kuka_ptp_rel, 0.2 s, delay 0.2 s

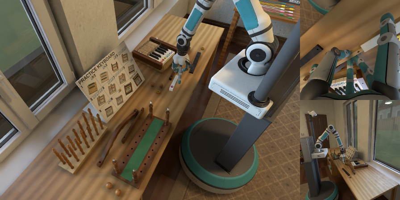R joints -10 33 128 1 18 -13, 446 67 90, 0 0 -100, 93 37 0, 6, tips 0 -11 145, 102 -33 139, 6 9 146, -6 9 145, -102 -33 138. Torso joints 672. Base. Camera -118 919 1017, 44 -45 -77, -71 -70 0

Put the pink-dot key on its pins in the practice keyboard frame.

PTP_REL {A1 3.28, A2 2.99, A3 -8.13, A4 0.13, A5 5.12, A6 -14.38}
GRIP(10.0)
SET_index({index_x -2.9, index_y 0.6, index_z 1.1})
SET_little({little_x 3.6, little_y 1.2, little_z 2.1})
